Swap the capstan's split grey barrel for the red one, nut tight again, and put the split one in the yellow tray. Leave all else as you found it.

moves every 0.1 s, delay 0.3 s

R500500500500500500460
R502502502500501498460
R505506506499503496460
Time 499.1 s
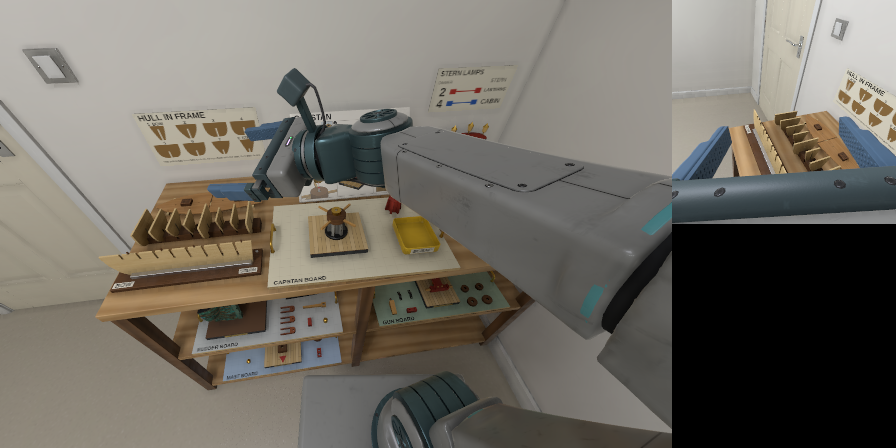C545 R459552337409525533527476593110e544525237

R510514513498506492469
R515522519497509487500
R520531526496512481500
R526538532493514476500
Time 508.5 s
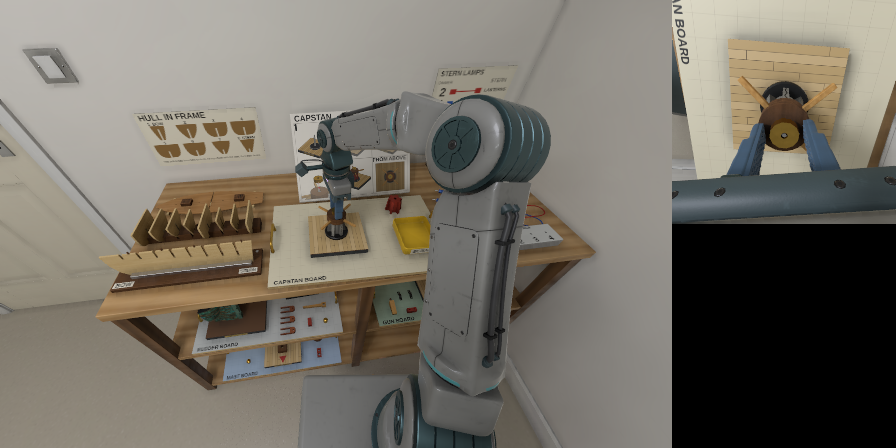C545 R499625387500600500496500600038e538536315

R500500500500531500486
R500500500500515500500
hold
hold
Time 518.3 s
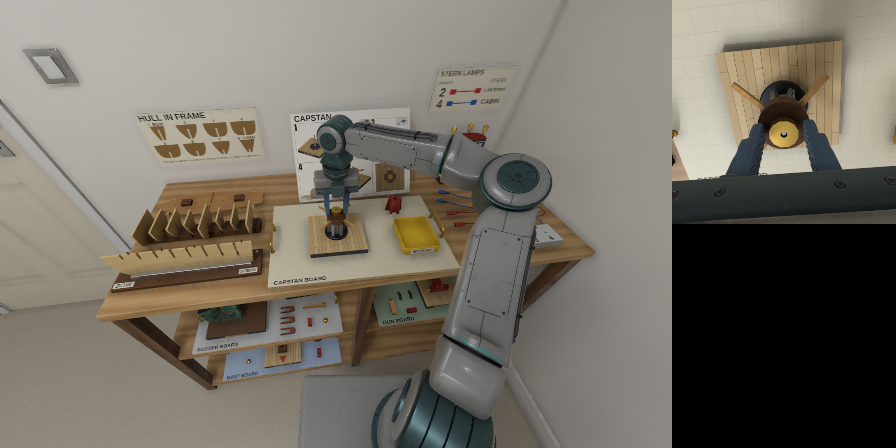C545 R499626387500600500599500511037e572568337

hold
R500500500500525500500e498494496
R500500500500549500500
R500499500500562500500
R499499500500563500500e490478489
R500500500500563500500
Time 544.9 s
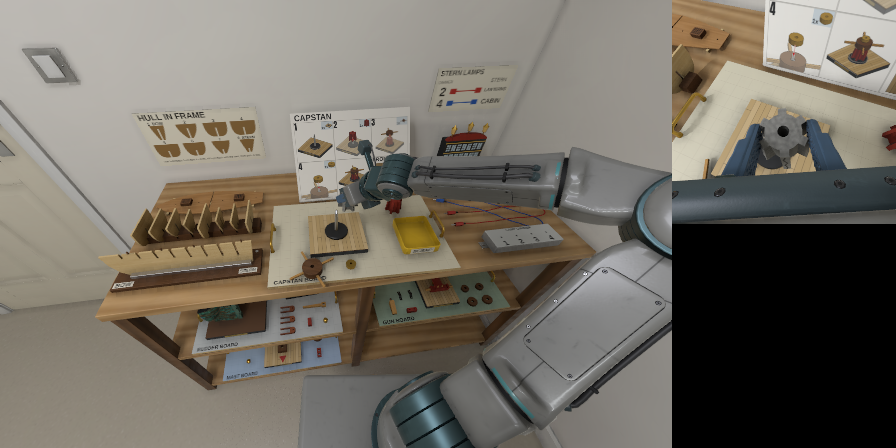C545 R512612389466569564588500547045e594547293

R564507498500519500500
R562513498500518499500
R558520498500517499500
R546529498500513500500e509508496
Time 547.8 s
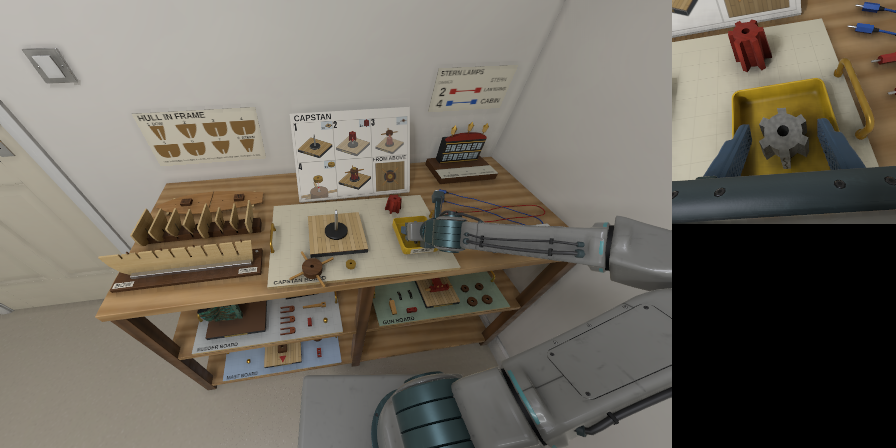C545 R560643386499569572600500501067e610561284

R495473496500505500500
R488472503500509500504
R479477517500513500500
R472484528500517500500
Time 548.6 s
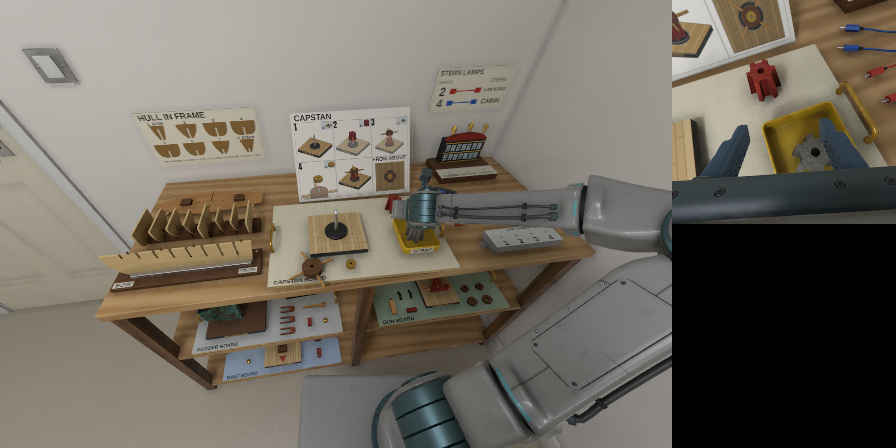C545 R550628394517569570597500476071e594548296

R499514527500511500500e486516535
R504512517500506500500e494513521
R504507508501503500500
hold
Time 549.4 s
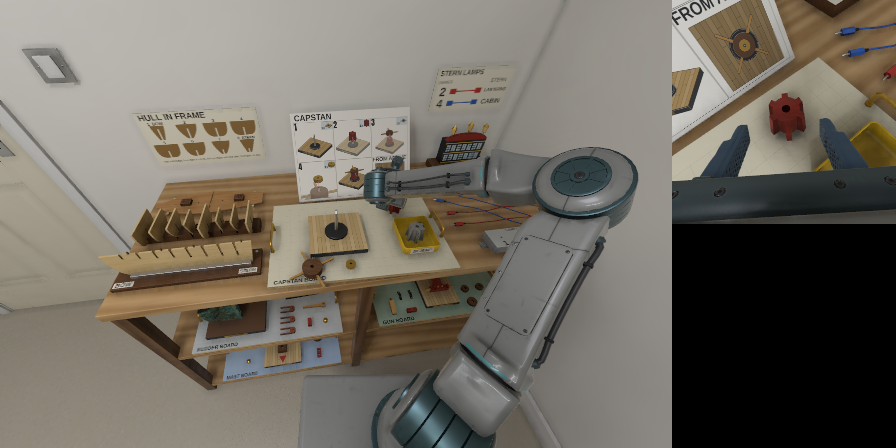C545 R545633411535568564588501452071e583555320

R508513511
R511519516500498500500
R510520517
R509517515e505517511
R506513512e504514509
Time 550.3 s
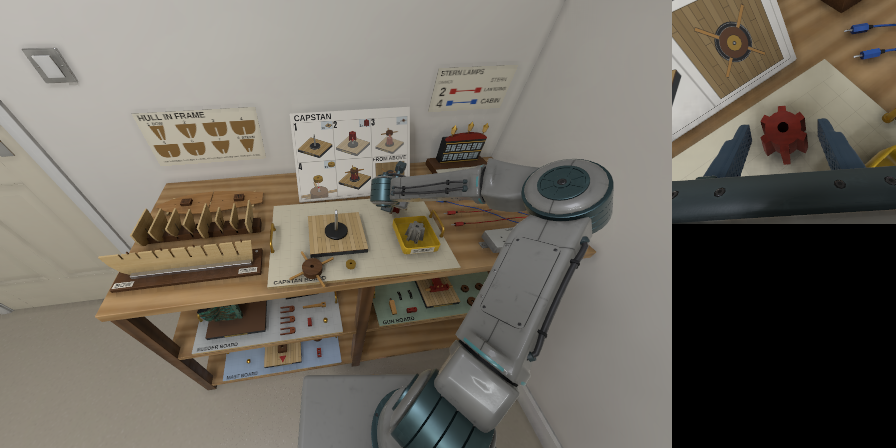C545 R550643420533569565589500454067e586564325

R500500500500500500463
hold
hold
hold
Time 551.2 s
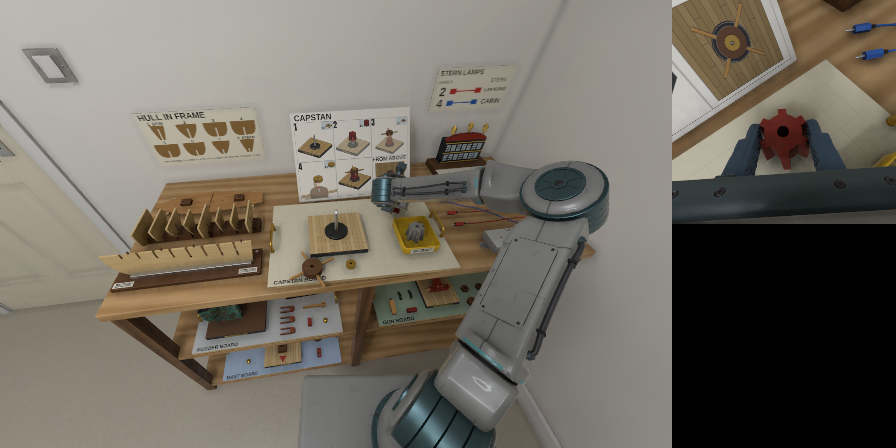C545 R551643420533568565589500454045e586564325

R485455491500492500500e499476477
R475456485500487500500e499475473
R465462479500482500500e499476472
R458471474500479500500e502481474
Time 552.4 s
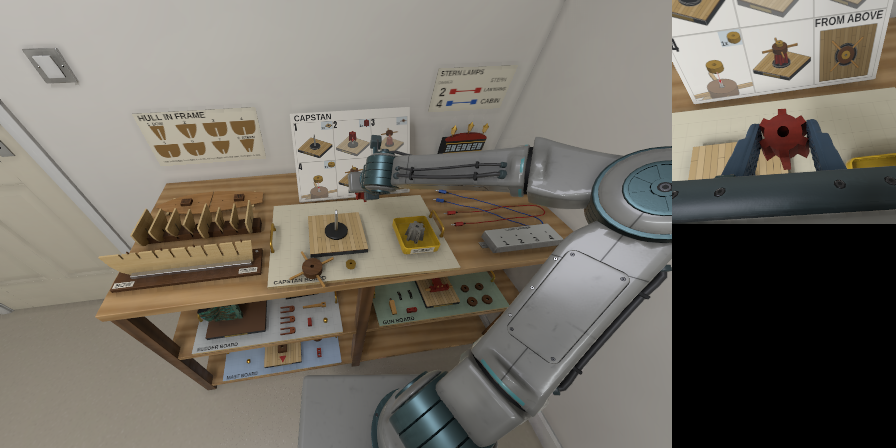C545 R518613401494568573600499509045e587547304

R500500500
R499500499
R493500495
R485500490500499499500
R474500484
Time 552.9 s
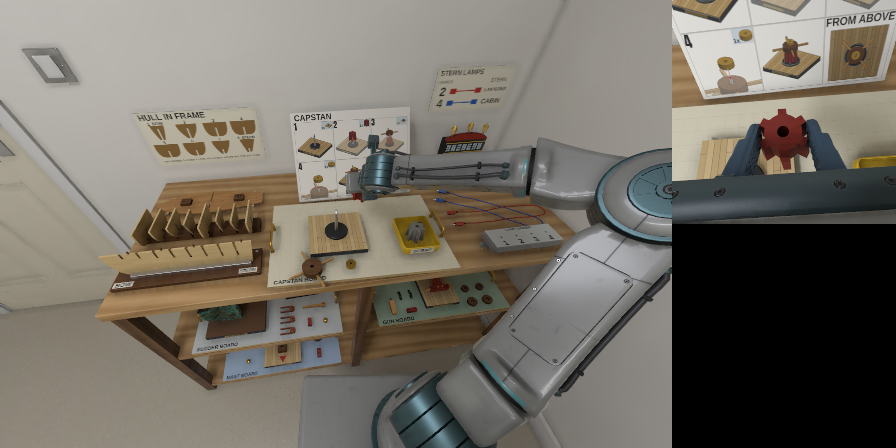C545 R517613400492568573599500510045e587547304

R466500480
R466500479e480491507
R472501482
R483505489
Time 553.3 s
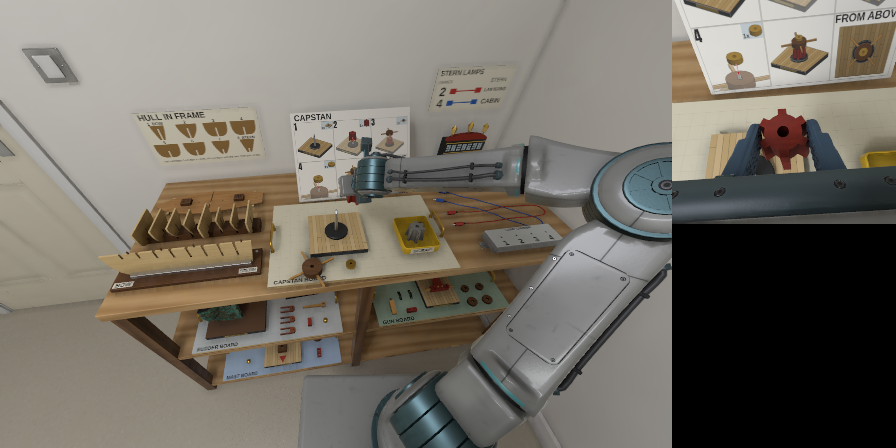C545 R510613395492568573599500511045e581544305

R491510495
R497512499
R500513500
R500513499
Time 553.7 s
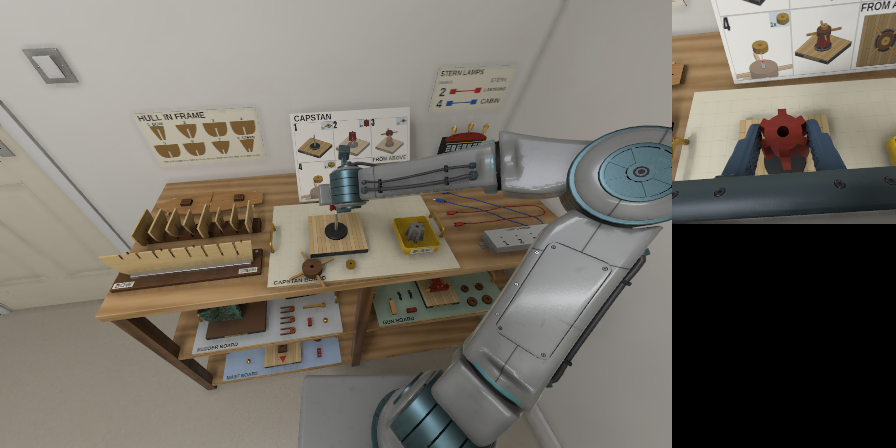C545 R500614389492568573599499511045e576542308

R500513499
R500508500
hold
hold
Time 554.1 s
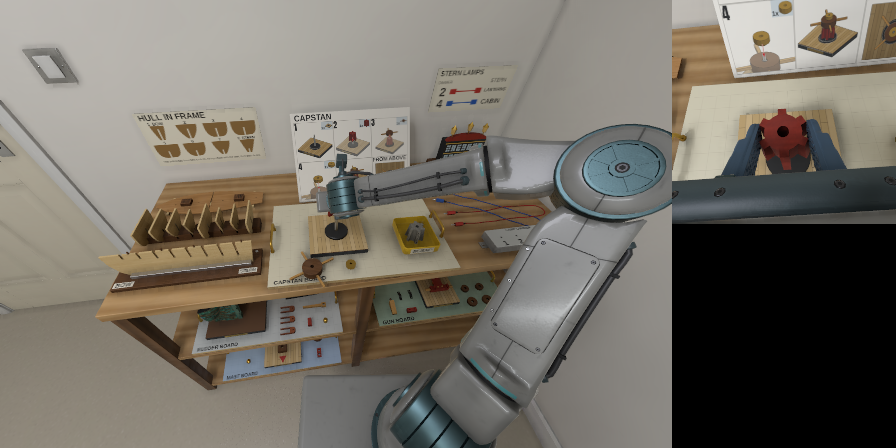C545 R499620389492568573599500511045e575543310

hold
R500510500
R500522500e501511515
R500531500e502516521
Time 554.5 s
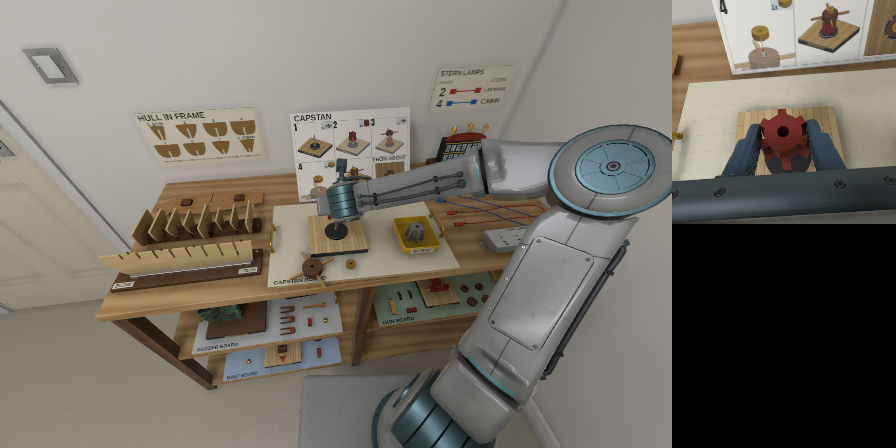C545 R499621389492568573599500511045e575544311

R500532500e501518522
R500526499
R500518499
R500508499
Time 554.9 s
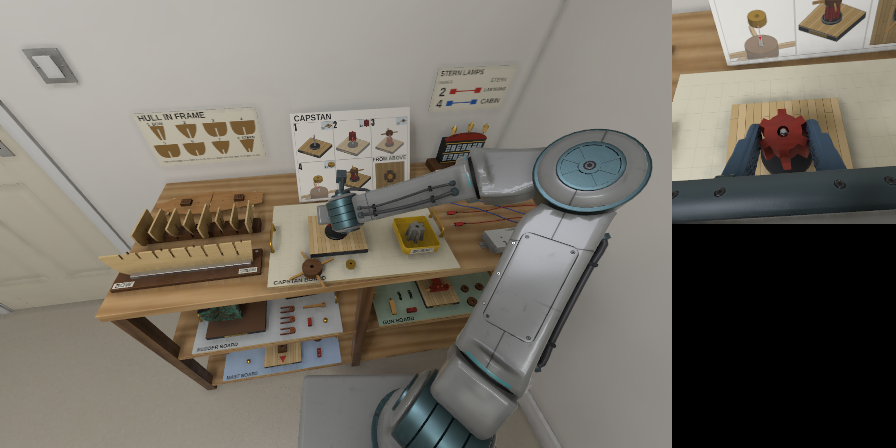C545 R499632389492568573599500511045e575549318

hold
R500501500
hold
R500500500
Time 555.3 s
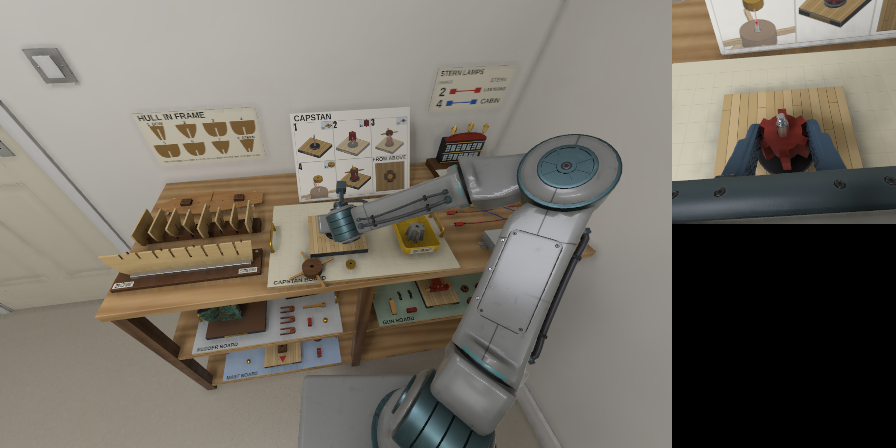C545 R499636389492568573599500511045e575552321

hold
hold
hold
R500500500500500500522
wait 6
R501494493
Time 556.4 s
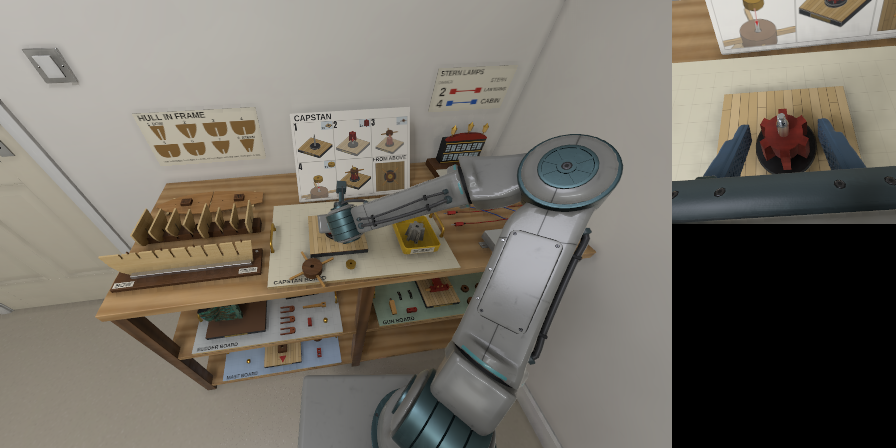C545 R499636389492568573599500511067e575552321

R501488485500501500500
R499481472500503500500
R494480461499505500508e490476475
R486486452499507500500e479477482
R479496450499509500500e466481494
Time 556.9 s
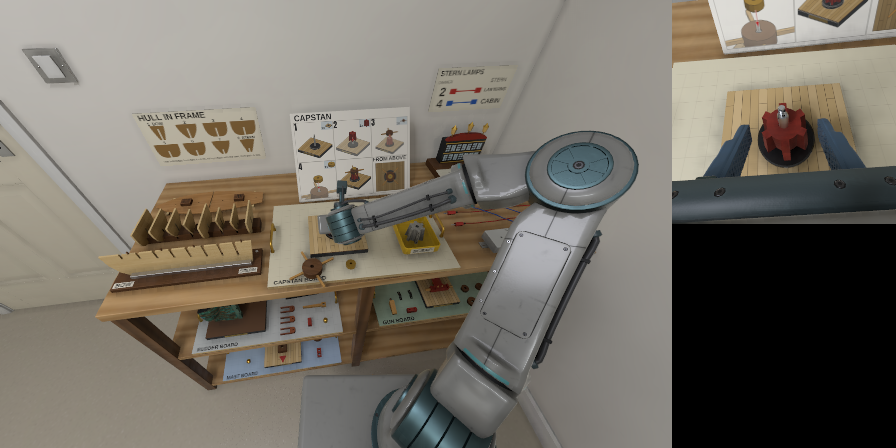C545 R499632383493568573600500509067e574547316

R474503449499511500500e454483501
R472505449499511500500e448486503
R473506452500511499500e446489504
R475508457500511499500e446493506
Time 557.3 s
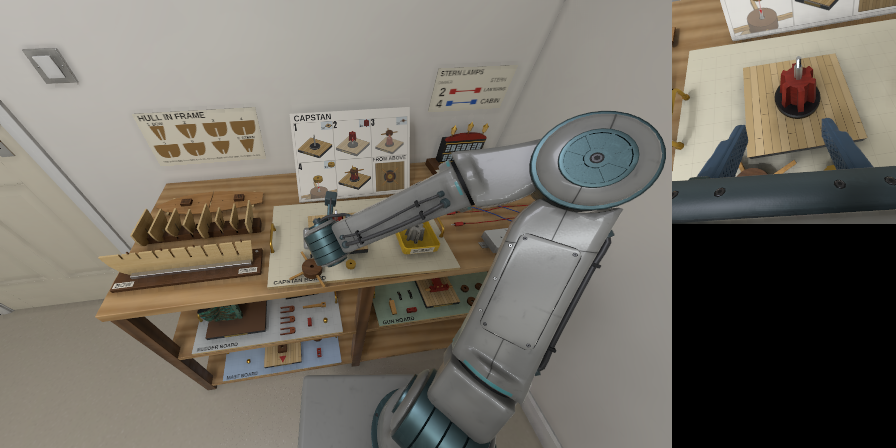C545 R492629363502569572600500497075e562538311

R481512470499510500500e454501511
R488517485499509500500e464508517
R496520500499507500500
R500517508499505500500
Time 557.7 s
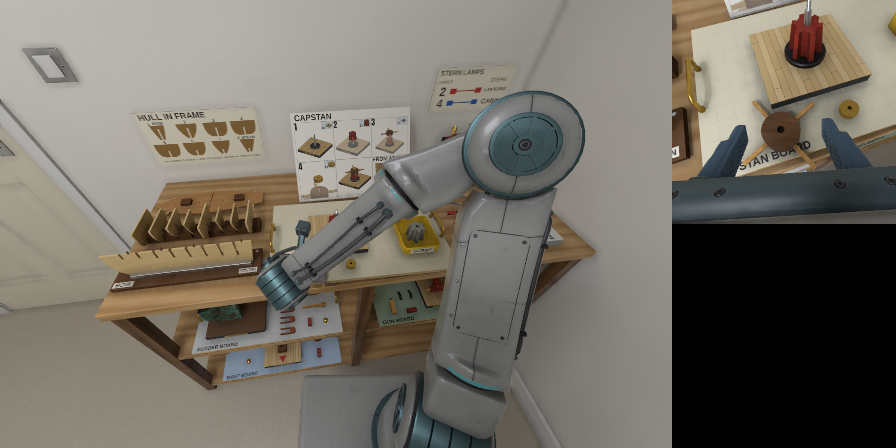C545 R482632346513569571598500483075e541536314

R502511507
R501504503500501500500
hold
hold
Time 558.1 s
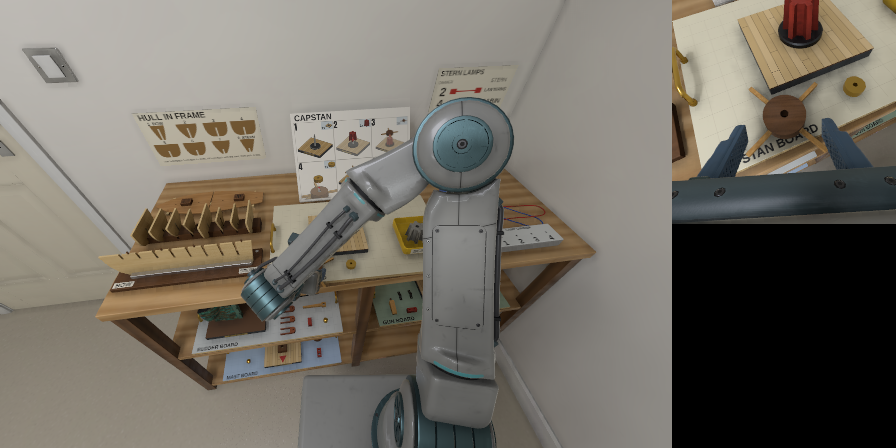C545 R481639347518570569597500475075e534540320

R502505506500500500496
R503510511
R504516516
R504517517
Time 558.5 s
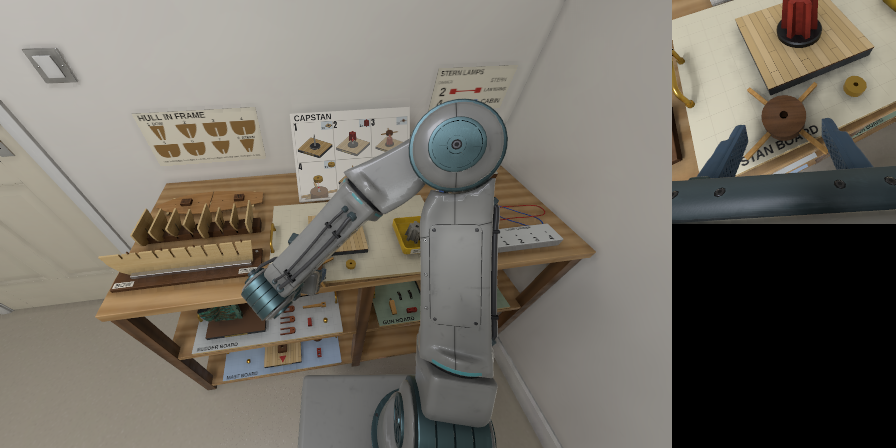C545 R481640348518569570597500475075e534540321

R503514514
R502509509
R501505505
R501503503e503505505
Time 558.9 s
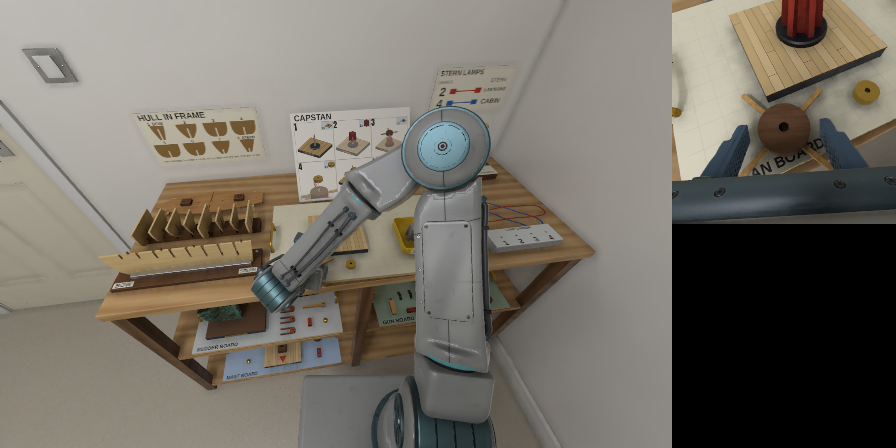C545 R482646355519569570597500474071e534545326

R501502502e503503504
hold
hold
R499500499500500500460
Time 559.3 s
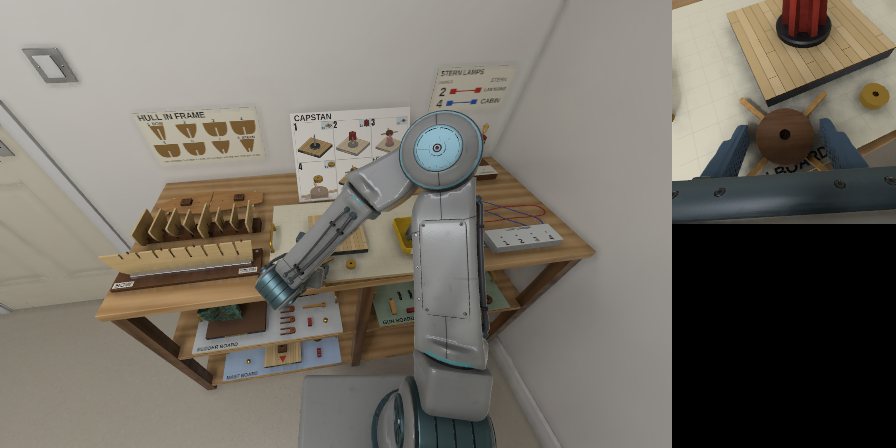C545 R483648356519569570597500474071e535547328

R500500500500500500460
R500499500500500500464
hold
hold
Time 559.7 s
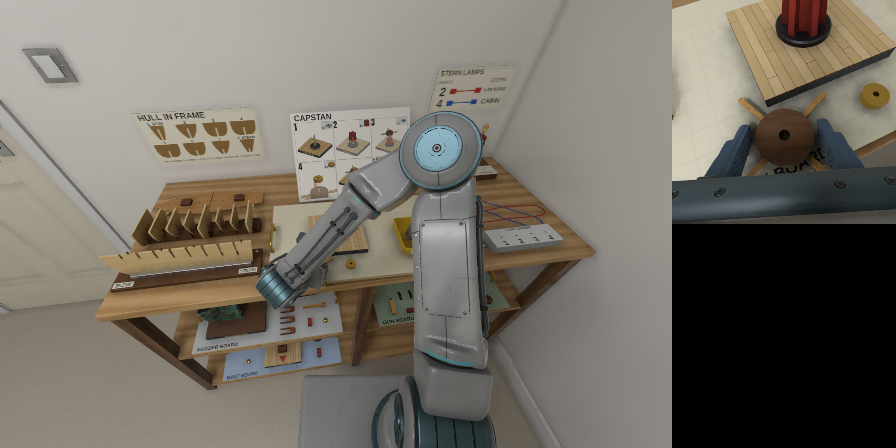C545 R483648356519569570597500475054e534547329

hold
R500490500
R501478501500499500500
R503465505500497500500e523477471
R506458511500494500500e532474463
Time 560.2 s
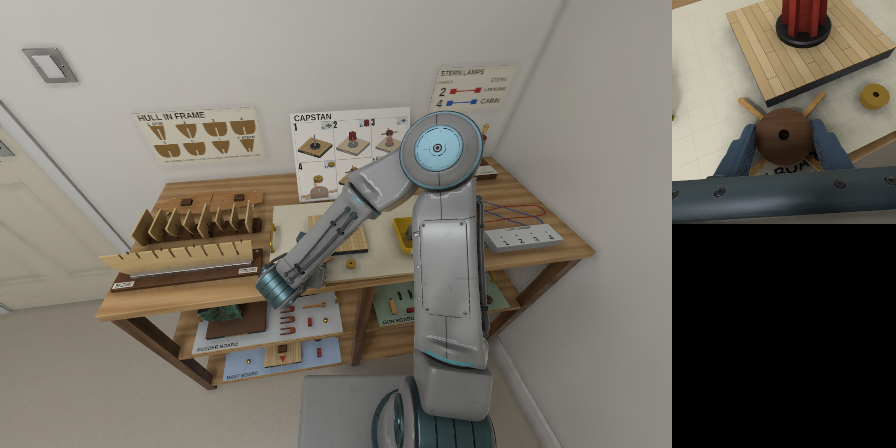C545 R483647356519569569597500475054e535546327

R510456518500490500500e541476458
R513458523500486500500e546482460
R515466527500483501500e551494471
R515472529500483501500e551503482
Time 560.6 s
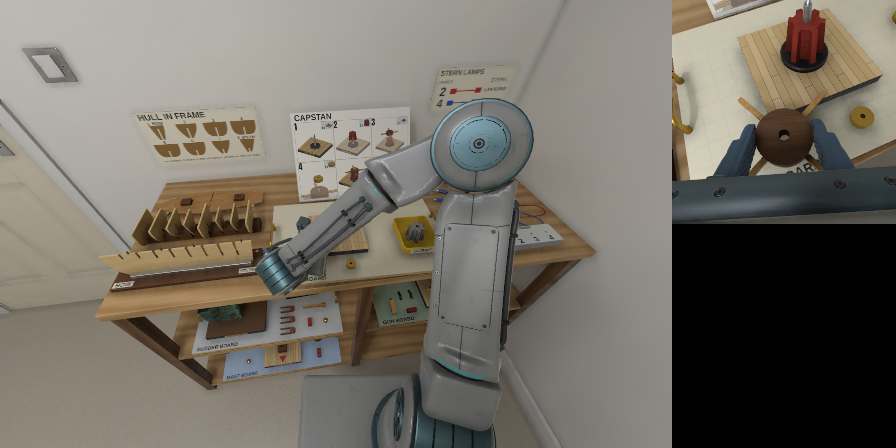C545 R484633359514570570598500481054e547536313

R514481524501486500500e542509490
R510487517501490500500e529509495
R505494509501494500500e515505498
Re505502499
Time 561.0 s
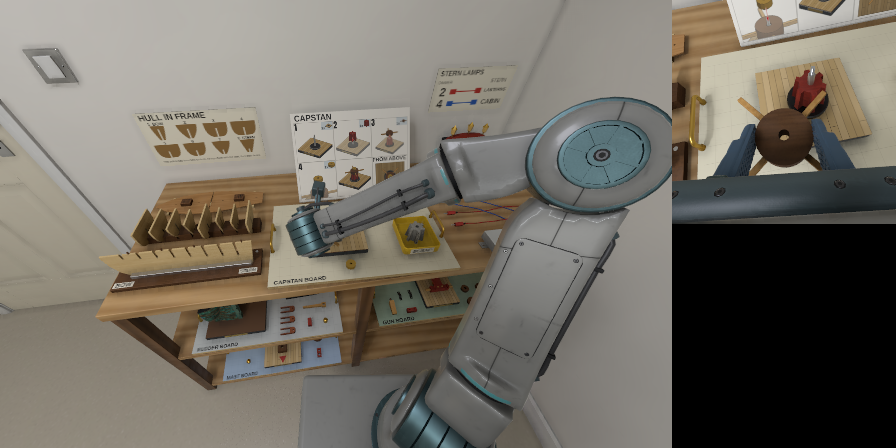C545 R490620370498570571600500503054e566536304

hold
hold
R504501509
R509501520
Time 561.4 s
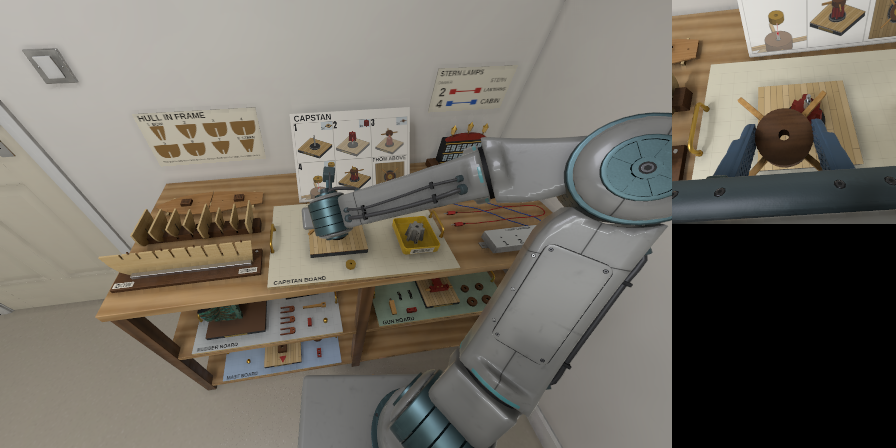C545 R492617373492569572599500511054e570537303

R514501532
R516501536
R512505529e509512513
R507509517
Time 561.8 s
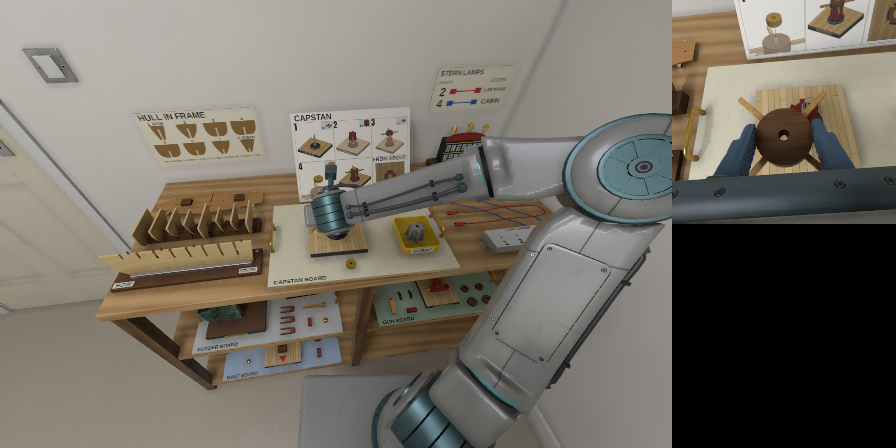C545 R495617379493569572599500510054e572539305

R503512507
R501513502
R500515500
R500515500
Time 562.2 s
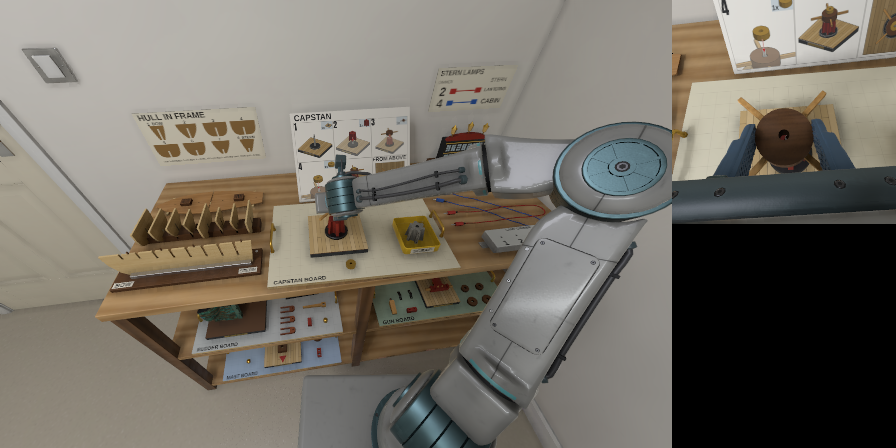C545 R499620389493569572599500510054e574543310

R500515499
R500514499
R500509500
R500503500
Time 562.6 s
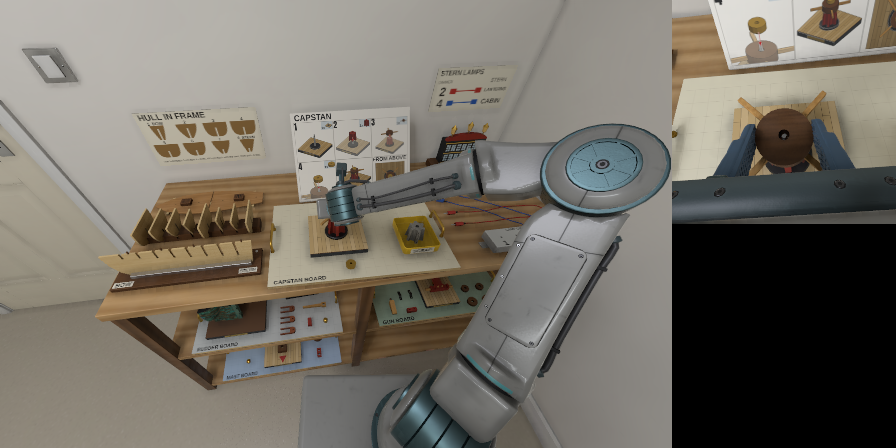C545 R499626389493569572599500510054e574545314

hold
hold
R500500500
hold
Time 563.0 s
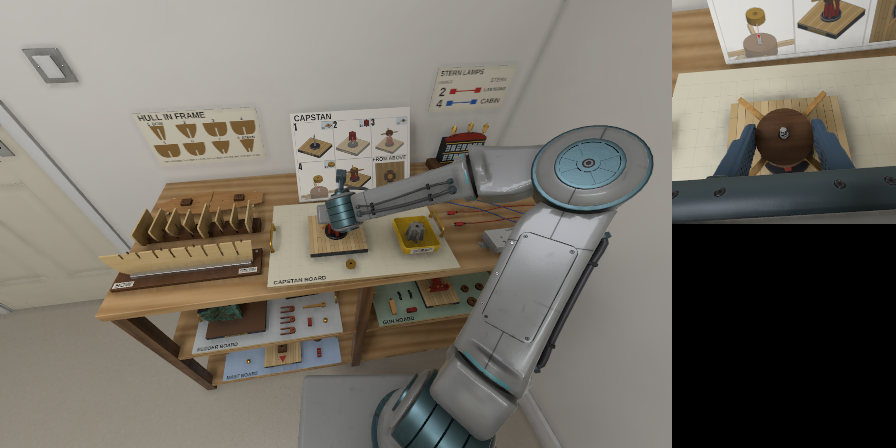C545 R499629389493569572599500510054e574546315

hold
hold
R500500500500500500516
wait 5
R500497498499500500500
R501490491497500500500
R504482482493500500500
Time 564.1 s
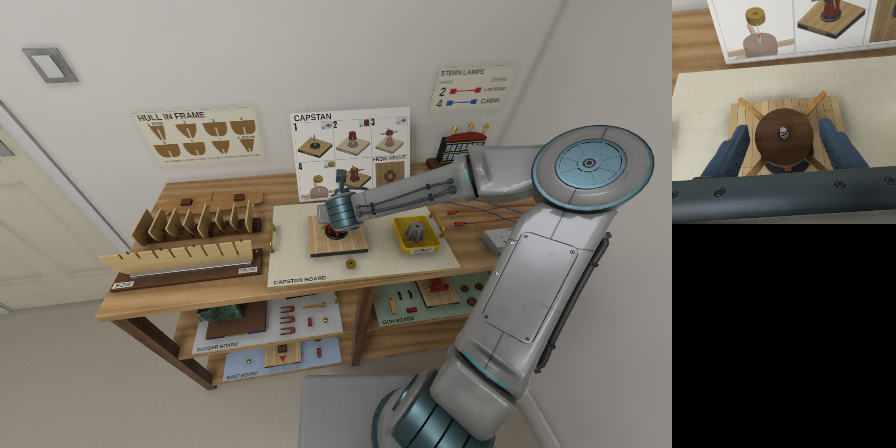C545 R499629389493569572599500510070e574546315

R507474470487499500500e511486468
R511475460479499499475e522496473
R516485453469498498500e529512490
R518499451463497496500e527522507
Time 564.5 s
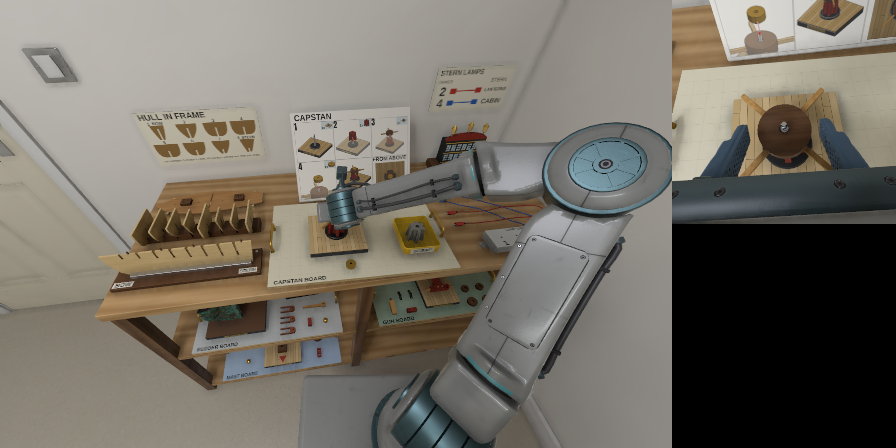C545 R500624384493574567599500510070e576541306

R517515457464497495500e517523520
R513528466470497495500
R508542479478498495500
R505546489485499496500
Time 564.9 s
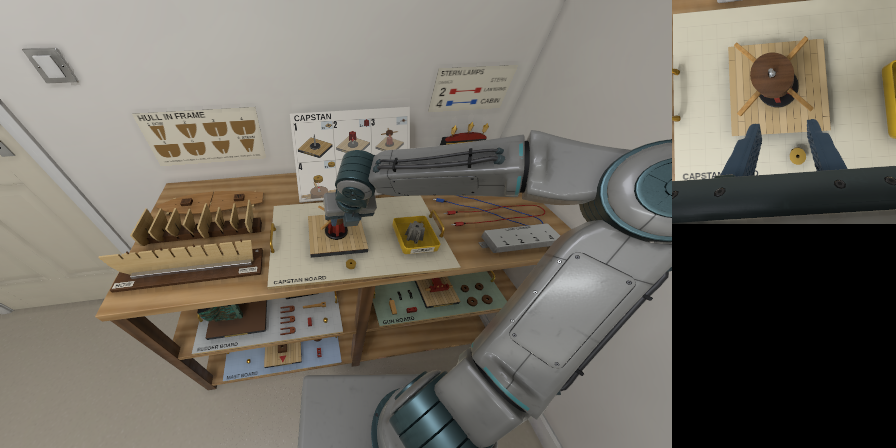C545 R506619365494595531599502513045e585547306

R502538495491500497500
R501525498495500499500
hold
R500503500
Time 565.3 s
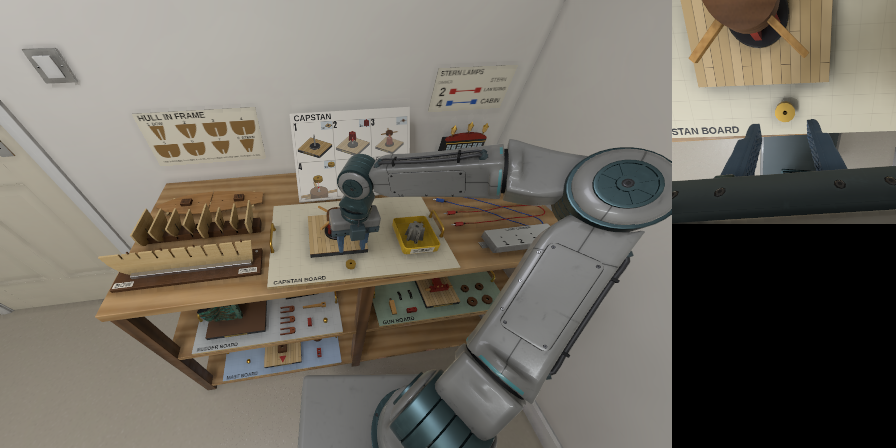C545 R509636358499600503599500514045e584554317

hold
hold
R500510500500499500496
R500520501500498500500
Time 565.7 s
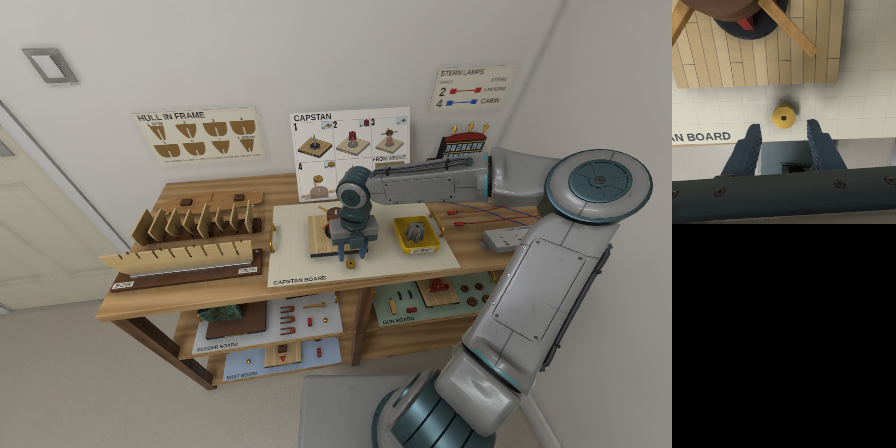C545 R509640357500600500599500514045e584556319

R499523501
R500518500
R500511499
R500506500
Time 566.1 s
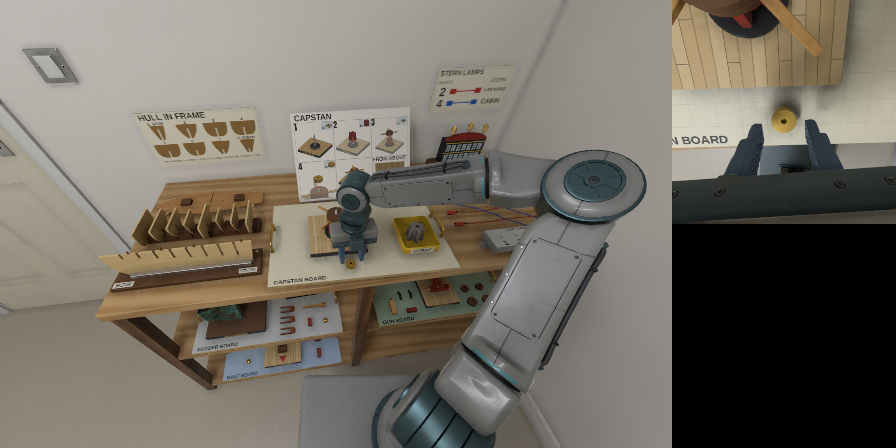C545 R509645358500600500599500516041e584558321

hold
R500501500
R500500500500500500482
hold
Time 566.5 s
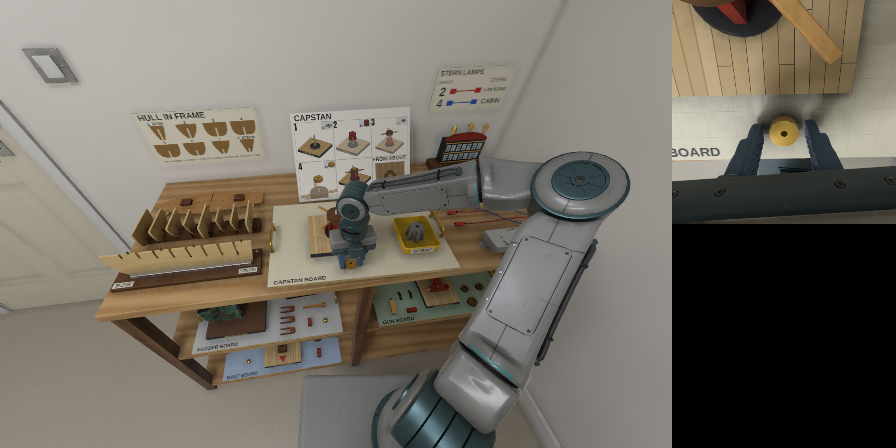C545 R509650358500600500599500516041e583559323

R500500500
hold
hold
hold
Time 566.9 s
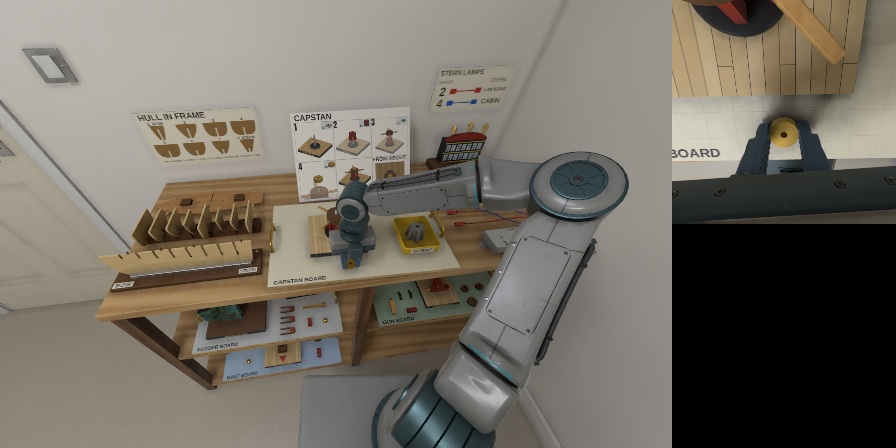C545 R509650358500600500599500516027e583559323

R500489500
R500477500e502494492
R500462501500501500500e502489487
R499453503e500486485
R497448511500502500500e495486489
R493450520500502500500e488490498
